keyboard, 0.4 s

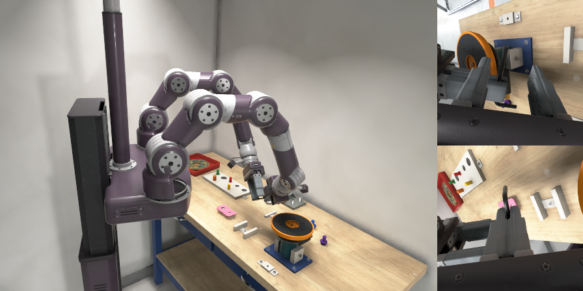R 213 608 1078, -19 72 67, 21 70 -69, 4. L 175 605 1088, 20 71 -68, -20 71 68, 48. Base. Camera 787, 1 35 94, 100 -4 0

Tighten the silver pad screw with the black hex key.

R> d14 r8 s18 q26 l22 x4 L> a5 r17 w16 z26
